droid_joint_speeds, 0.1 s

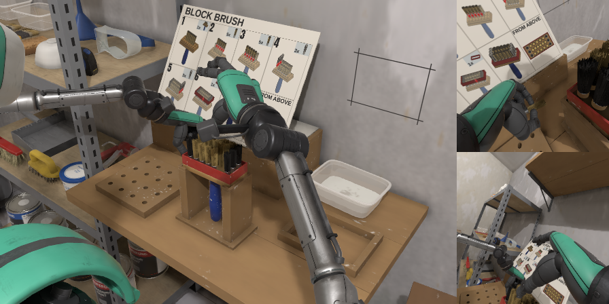R joints 62 49 -46 113 102 -23 -9, 520 3 337, 21 80 -56, 48 41 77, 96, tips 15 -12 123, 24 104 125, 6 106 125, -10 40 66, -22 39 60. L joints 83 45 -80 81 74 -45 30, 653 155 100, 0 -27 -96, -98 21 -6, 2, tips 17 -34 106, 18 -57 108, 6 -44 67, -10 -42 60, -21 -41 55. Torso joints 233. Base. Camera -33 -493 692, 66 54 -53, 63 -78 -1

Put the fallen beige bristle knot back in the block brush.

[0.00, 0.00, 0.00, 0.01, -0.01, 0.00, 0.01, 0.03, 0.000, 0.051, 0.003, 0.000, -0.050, -0.001, 0.000, -0.046, 0.000, 0.000, 0.000, 0.000, 0.000, 0.000, 0.000, 0.11, 0.23, 0.27, 0.24, 0.38, -0.25, -0.06, 0.99, 0.000, 0.000, 0.000, 0.000, 0.000, 0.000, 0.000, 0.000, 0.000, 0.000, 0.000, 0.000, 0.000, 0.000, 0.000, 0.000, 0.000, 0.000, 0.00]
